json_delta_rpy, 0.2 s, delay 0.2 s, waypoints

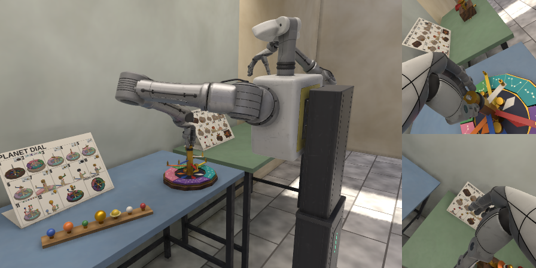R 408 -526 521, 0 0 -100, 100 0 0, 104, tips 9 -10 133, 25 112 135, 7 113 135, -11 113 131. L 549 -49 188, 0 -1 -100, -21 98 -1, 22, tips 15 -32 134, 25 -69 135, 6 -70 134, -11 -44 64. Base. Camera -329 1010 611, 58 -77 -26, -80 -60 -1

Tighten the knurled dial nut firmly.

{"right": {"position": {"x": 0.0, "y": -0.3, "z": 0.2}, "thumb": {"thumb_x": 0.0, "thumb_y": 0.1, "thumb_z": 0.0}}, "left": {"position": {"x": 2.9, "y": -1.1, "z": 0.9}, "rotation": {"roll": -0.1, "pitch": 0.1, "yaw": -15.0}, "grip": 0.07, "thumb": {"thumb_x": 1.1, "thumb_y": -14.8, "thumb_z": -4.1}, "index": {"index_x": -0.9, "index_y": 5.5, "index_z": -1.5}, "middle": {"middle_x": 0.1, "middle_y": 5.6, "middle_z": -1.9}, "ring": {"ring_x": 0.0, "ring_y": -1.0, "ring_z": -3.0}}, "base": {"forward": -0.1, "left": -0.2, "turn_left": 0.0}}
